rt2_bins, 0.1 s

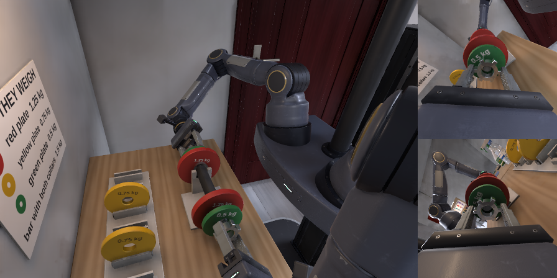R 401 -129 84, 0 100 0, 63 0 -78, 57. L 402 167 86, 0 -99 -13, -63 10 -77, 57. Base. Camera 542 418 521, -27 -78 -57, -95 30 4

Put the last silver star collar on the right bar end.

0 128 130 128 128 128 128 145 128 127 128 125 127 128 144 128 128 128
